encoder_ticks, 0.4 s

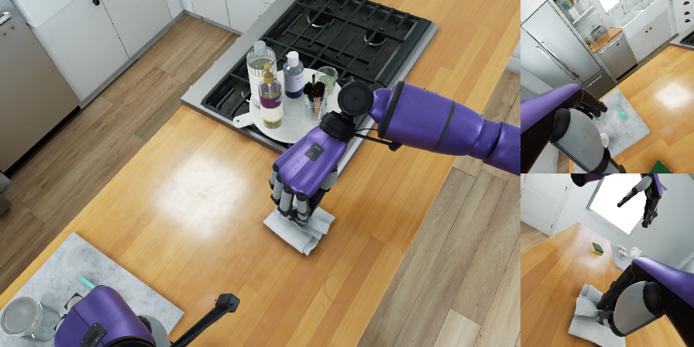R joints 53 33 -39 60 98 -77 -69, 864 -321 46, 0 26 -97, 23 94 25, 0, tips 26 65 217, 38 90 220, 7 89 220, -22 90 213, -49 93 191. L joints 65 12 -38 88 26 -102 38, 906 142 312, 0 0 -100, -100 0 0, 168, tips 26 18 216, 37 -182 218, 7 -183 219, -22 -184 213, -49 -181 180. Torso joints 605. Camera 615 90 1060, 35 -38 -85, -82 -57 -9
2646,2421,1605,2732,3163,1174,1266,0,26,65,217,38,90,220,7,89,220,-22,90,213,-49,93,191,2786,2186,1611,3052,2341,888,2479,168,26,18,216,37,-182,218,7,-183,219,-22,-184,213,-49,-181,180,605

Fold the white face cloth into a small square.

2647,2425,1605,2735,3160,1172,1269,44,26,46,218,37,118,219,7,119,219,-22,115,213,-48,119,191,2786,2186,1610,3051,2341,888,2479,168,26,18,216,37,-182,218,7,-183,219,-22,-184,213,-49,-181,180,605
